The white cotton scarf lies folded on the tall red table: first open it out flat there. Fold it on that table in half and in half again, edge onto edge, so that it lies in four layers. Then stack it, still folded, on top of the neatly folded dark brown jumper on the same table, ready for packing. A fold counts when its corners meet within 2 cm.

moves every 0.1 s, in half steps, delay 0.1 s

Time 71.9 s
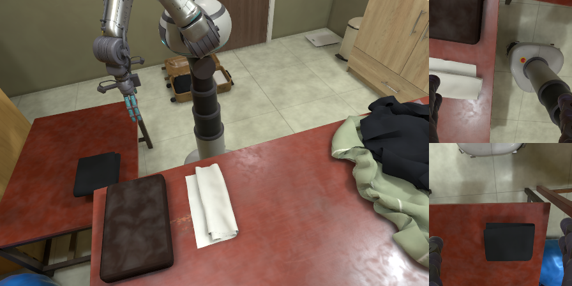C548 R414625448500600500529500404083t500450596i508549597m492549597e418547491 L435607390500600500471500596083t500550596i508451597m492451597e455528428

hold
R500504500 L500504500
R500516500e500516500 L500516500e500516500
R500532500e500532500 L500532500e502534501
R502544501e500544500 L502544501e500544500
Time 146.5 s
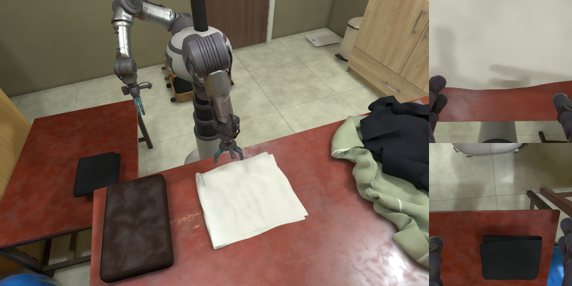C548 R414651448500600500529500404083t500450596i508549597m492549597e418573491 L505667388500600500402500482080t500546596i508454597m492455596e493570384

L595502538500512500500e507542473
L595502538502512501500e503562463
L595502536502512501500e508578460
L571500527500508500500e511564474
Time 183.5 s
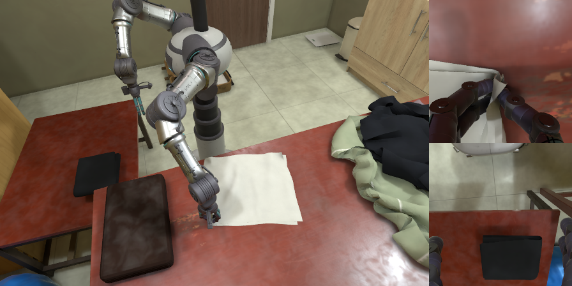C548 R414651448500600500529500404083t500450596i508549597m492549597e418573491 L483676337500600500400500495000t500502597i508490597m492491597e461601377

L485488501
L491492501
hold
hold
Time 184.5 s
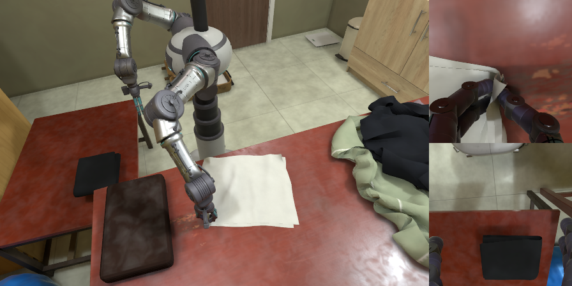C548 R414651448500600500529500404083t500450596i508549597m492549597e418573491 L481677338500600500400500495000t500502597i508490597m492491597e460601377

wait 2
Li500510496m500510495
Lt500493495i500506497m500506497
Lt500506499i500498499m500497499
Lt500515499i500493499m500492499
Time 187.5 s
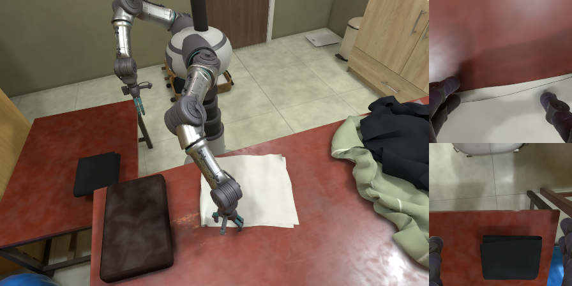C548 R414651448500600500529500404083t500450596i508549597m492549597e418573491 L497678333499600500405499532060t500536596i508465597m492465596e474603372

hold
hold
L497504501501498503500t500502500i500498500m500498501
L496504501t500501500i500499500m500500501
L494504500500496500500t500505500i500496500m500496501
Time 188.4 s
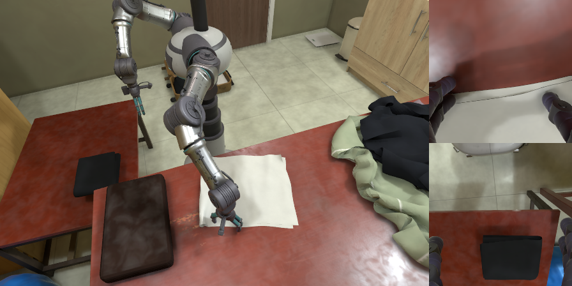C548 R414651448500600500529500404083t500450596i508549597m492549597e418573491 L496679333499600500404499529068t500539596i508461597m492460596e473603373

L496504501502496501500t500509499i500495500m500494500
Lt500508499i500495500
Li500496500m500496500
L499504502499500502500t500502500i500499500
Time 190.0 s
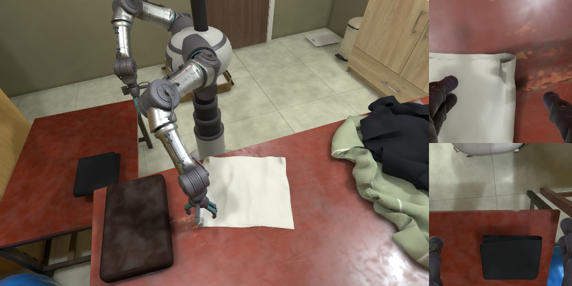C548 R414651448500600500529500404083t500450596i508549597m492549597e418573491 L476668339500600500400500506064t500538596i508464597m492462597e456594380

Lt500490500i500510500m500510500
Lt500490500i500505500m500510500
Li500505500m500505500
Lt500498500i500501500m500501500
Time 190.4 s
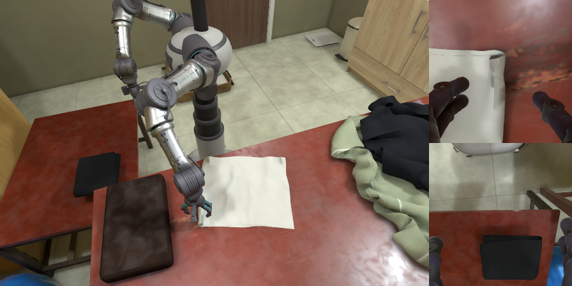C548 R414651448500600500529500404083t500450596i508549597m492549597e418573491 L475668339500600500400500506044t500528596i508472597m492473597e456594380

Lt500502500i500505500m500503500
Lt500505500i500501500m500501500
L500506500500498500500t500501500i500504500m500504500
L499520497500494500500t500496500i500503500m500504500e499518497
L497532497500492500500e500530494
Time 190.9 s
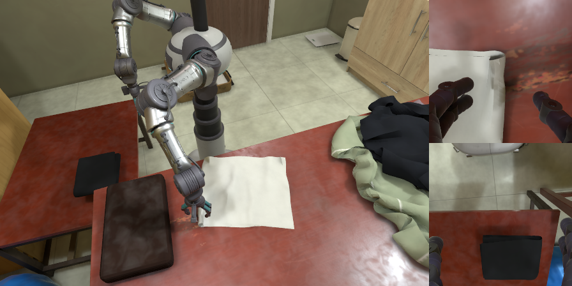C548 R414651448500600500529500404083t500450596i508549597m492549597e418573491 L475670338500600500400500504042t500529596i508476597m492476597e456596380

L497538497500492500500t500495500e502532494
L499534497497492501500t500499500i500501500
L499526497t500494499i500505499m500505499
L500518500t500498500i500501500m500500499
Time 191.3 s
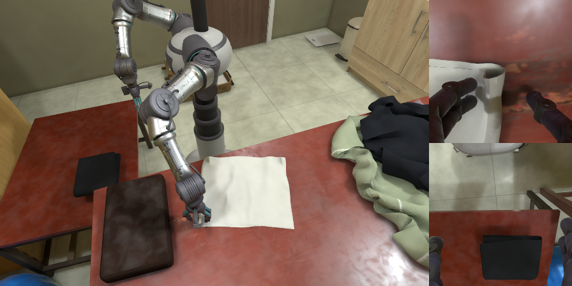C548 R414651448500600500529500404083t500450596i508549597m492549597e418573491 L475677338500600500400500499035t500525596i508478597m492478597e457601379

L500508500i500499500m500499500
L500502500
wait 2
L504502501t500497500i500501501m500501501
L506502500t500495499i500503500m500503500
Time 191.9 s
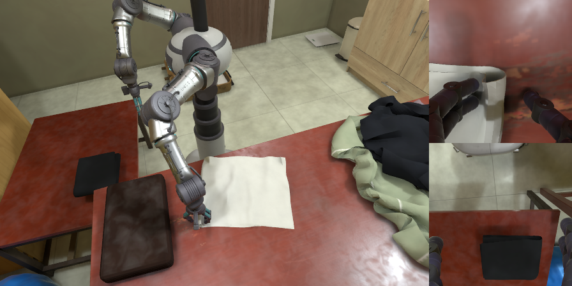C548 R414651448500600500529500404083t500450596i508549597m492549597e418573491 L475678338500600499400500499032t500523596i508479596m492480596e457602379

L506502500t500498500i500501501m500501501
L506502500t500497500i500503501m500503501
L508502501t500495500i500504500m500504500
L508502501i500504500m500504500
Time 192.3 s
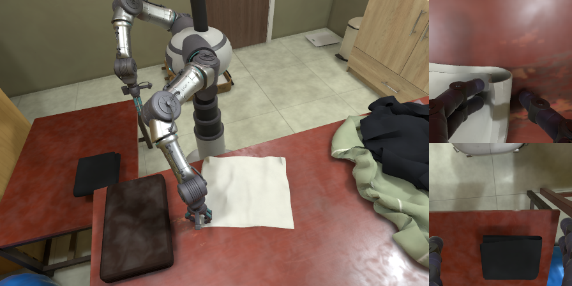C548 R414651448500600500529500404083t500450596i508549597m492549597e418573491 L476678338500600499400500499022t500518596i508484596m492485596e458602378

L506502500t500495500i500504500m500504500
L506500500t500495500i500504501m500503501
L508500501t500495500m500503501
L508502501t500495500i500504501m500503501
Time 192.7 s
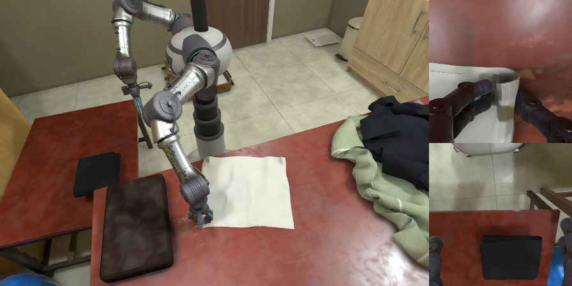C548 R414651448500600500529500404083t500450596i508549597m492549597e418573491 L478678338500600499400500499011t500512596i508490596m492490596e458602378

Lt500495500i500504501m500504501
Lt500495500i500504501m500503501
Lt500495500i500504501m500504501
L500502500502500501500t500494500i500505500m500505500
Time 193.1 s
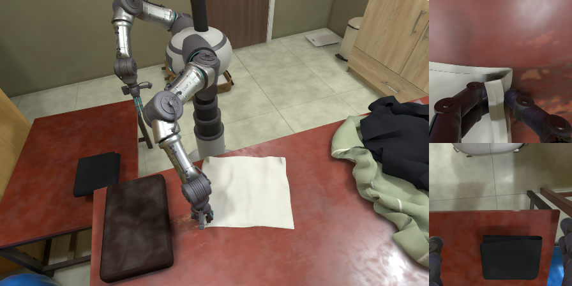C548 R414651448500600500529500404083t500450596i508549597m492549597e418573491 L478678338500600499400500499003t500508597i508494597m492494597e459602378

Lt500493499i500506500m500505500
Lt500492499i500506500m500506500
Lt500497498i500504499m500507499
Lt500494497i500504498m500504498
Lt500488495i500508496m500508496
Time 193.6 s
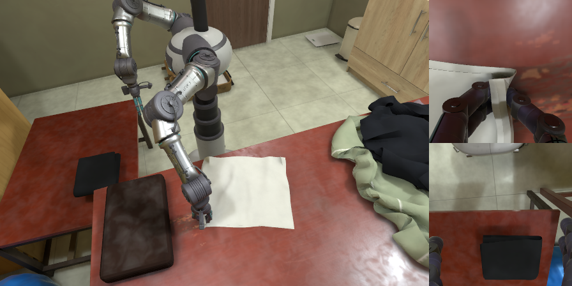C548 R414651448500600500529500404083t500450596i508549597m492549597e418573491 L478678338500600500400500499000t500508598i508497598m492497598e459602378

Lt500484493i500511495m500510495
L500502500t500483492i500512495m500511495
L502500501
L505496504
L511482523500502500500
L517466542500504500500
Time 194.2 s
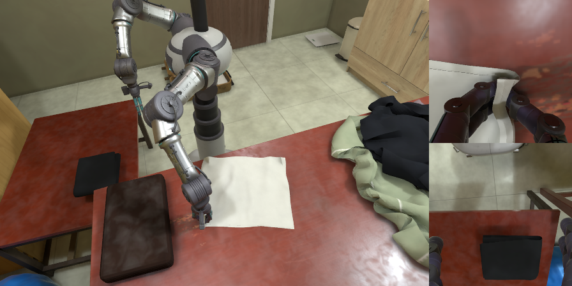C548 R414651448500600500529500404083t500450596i508549597m492549597e418573491 L479677338500600500400500499000t500506597i508498598m492497597e459599378

L526458554500506500500
L538462556500506500500
L549474553500506500500e511460506
L557484548500508500500
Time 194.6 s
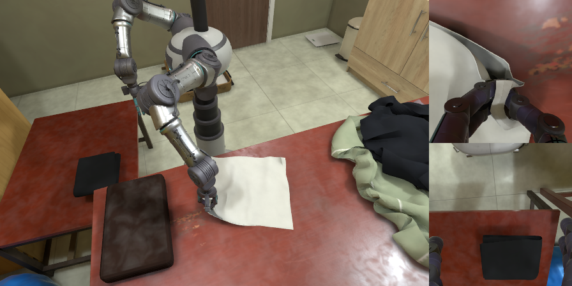C548 R414651448500600500529500404083t500450596i508549597m492549597e418573491 L486669350500600500400500503000t500506597i508498598m492497597e459588380

L564490540501508498500
L572494532501506498500
L575496522500506500500
L577498517500506500500
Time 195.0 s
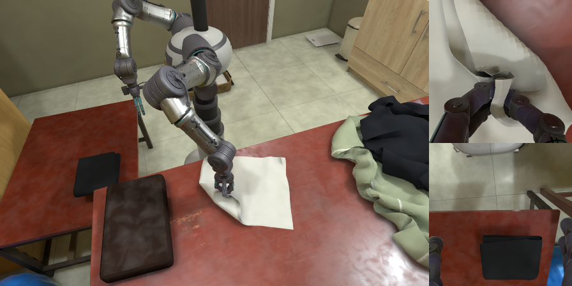C548 R414651448500600500529500404083t500450596i508549597m492549597e418573491 L500667358500600500400500508000t500506597i508498598m492497597e468585378

L578500508500504500500
L578500502500504500500
L579500494500506500500
L577500485500506500500
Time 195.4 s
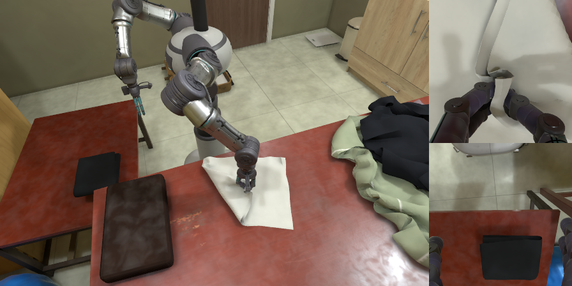C548 R414651448500600500529500404083t500450596i508549597m492549597e418573491 L517667359500600500401500512000t500506597i508498598m492497597e479589374

L576500478500506500500
L573500473500506500500
L568500463500508500500
L563502454499508497500
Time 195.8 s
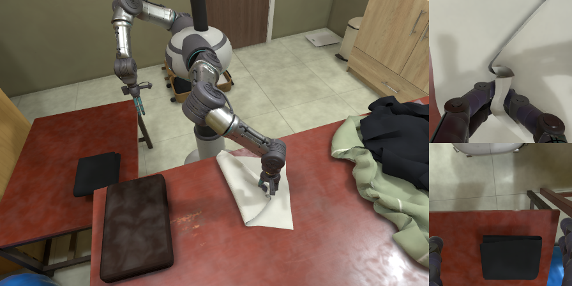C548 R414651448500600500529500404083t500450596i508549597m492549597e418573491 L533668353500600500401500517000t500506597i508498598m492497597e491597372

L556506450495508496500
L547510445491510495500
L535514442488510492500
L524516445483510488500
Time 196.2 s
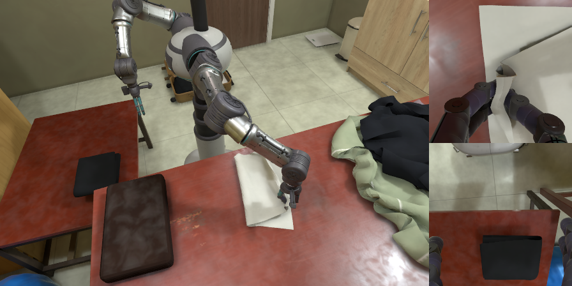C548 R414651448500600500529500404083t500450596i508549597m492549597e418573491 L544669342503600496403503523000t500506597i508498598m492497597e503606374

L514514450479510486500
L506510460477508486500
L500506475484504490500
hold
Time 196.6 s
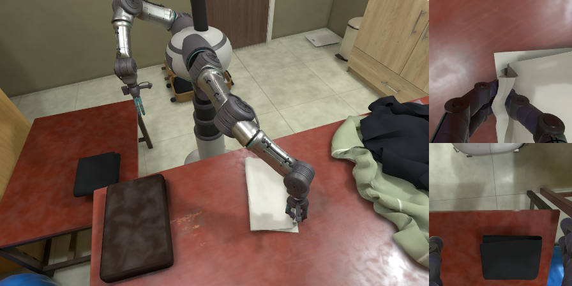C548 R414651448500600500529500404083t500450596i508549597m492549597e418573491 L547672332512598482405516528000t500506597i508498598m492497597e505608374

hold
hold
hold
L508504496495506496500
L513508492493510491500
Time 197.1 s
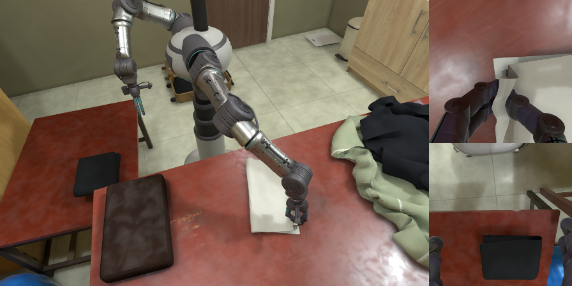C548 R414651448500600500529500404083t500450596i508549597m492549597e418573491 L547672331512597480406518528000t500506597i508498598m492497597e505608374

L516510491491512488500
L518512491491512488500
L518512491491512488500
L515510493491510490500
